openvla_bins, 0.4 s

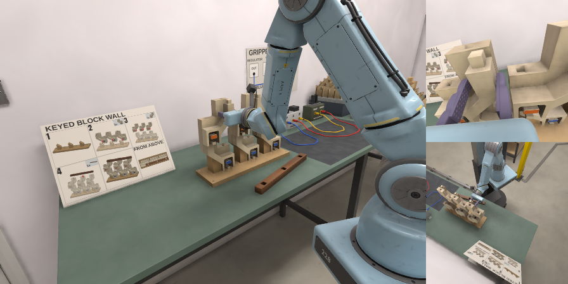R 70 -110 812, -52 -28 80, 85 -24 47, 42. Camera 455, -8 -93 -37

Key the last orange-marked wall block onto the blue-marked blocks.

143 131 120 128 129 126 150
